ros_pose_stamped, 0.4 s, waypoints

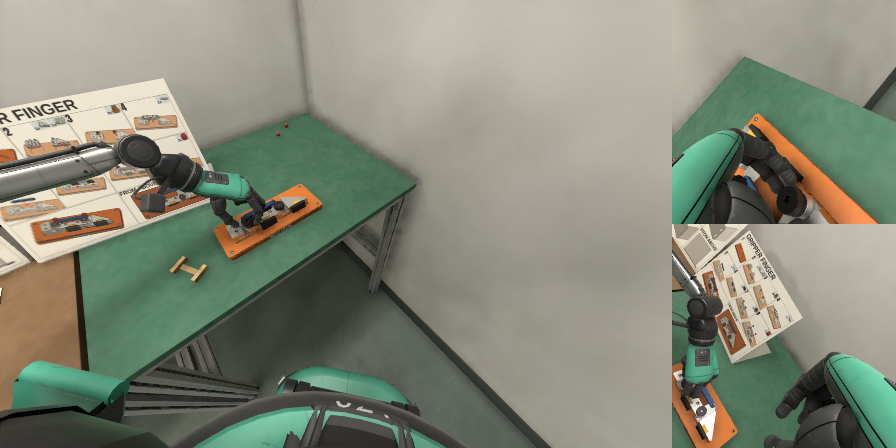R 498 123 427, 0 0 -100, 26 97 0, 8, tips 15 31 125, 15 63 125, 6 43 74, -10 40 66, -21 39 59. L 416 286 57, -1 1 -100, -51 86 1, 30, tips 15 -24 124, 24 -70 125, 6 -69 125, -10 -42 64, -21 -39 58. Base. Camera 127 14 453, 61 12 -78, 17 -99 -2
right_pose: {position: {x: 0.4979, y: 0.1228, z: 0.4267}, orientation: {x: -0.130, y: -0.992, z: 0.000, w: 0.001}}
right_gripper: {position: 0.0075}
right_thumb: {thumb_x: 0.0147, thumb_y: 0.0308, thumb_z: 0.1245}
right_index: {index_x: 0.0154, index_y: 0.0632, index_z: 0.1255}
right_middle: {middle_x: 0.0065, middle_y: 0.0435, middle_z: 0.0741}
right_ring: {ring_x: -0.0101, ring_y: 0.0404, ring_z: 0.0661}
right_little: {little_x: -0.0214, little_y: 0.0388, little_z: 0.0593}
left_pose: {position: {x: 0.4162, y: 0.2857, z: 0.0573}, orientation: {x: 0.264, y: -0.964, z: -0.006, w: 0.003}}
left_gripper: {position: 0.0301}
left_thumb: {thumb_x: 0.0147, thumb_y: -0.0241, thumb_z: 0.1244}
left_index: {index_x: 0.0237, index_y: -0.0696, index_z: 0.1255}
left_middle: {middle_x: 0.0063, middle_y: -0.0689, middle_z: 0.1254}
left_ring: {ring_x: -0.0103, ring_y: -0.0415, ring_z: 0.0636}
left_little: {little_x: -0.0213, little_y: -0.0389, little_z: 0.0583}
base: {forward: 0.0000, left: 0.0000, turn_left: 0.000}

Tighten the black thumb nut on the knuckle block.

right_pose: {position: {x: 0.4982, y: 0.1227, z: 0.4266}, orientation: {x: -0.130, y: -0.992, z: 0.000, w: 0.000}}
right_gripper: {position: 0.0071}
right_thumb: {thumb_x: 0.0146, thumb_y: 0.0308, thumb_z: 0.1245}
right_index: {index_x: 0.0153, index_y: 0.0631, index_z: 0.1254}
right_middle: {middle_x: 0.0064, middle_y: 0.0434, middle_z: 0.0741}
right_ring: {ring_x: -0.0102, ring_y: 0.0406, ring_z: 0.0654}
right_little: {little_x: -0.0212, little_y: 0.0388, little_z: 0.0593}
left_pose: {position: {x: 0.4147, y: 0.2840, z: 0.0572}, orientation: {x: 0.583, y: -0.813, z: -0.006, w: 0.000}}
left_thumb: {thumb_x: 0.0148, thumb_y: -0.0237, thumb_z: 0.1244}
left_middle: {middle_x: 0.0063, middle_y: -0.0687, middle_z: 0.1253}
left_ring: {ring_x: -0.0100, ring_y: -0.0405, ring_z: 0.0653}
left_little: {little_x: -0.0213, little_y: -0.0389, little_z: 0.0593}
base: {forward: -0.0001, left: 0.0000, turn_left: 0.000}
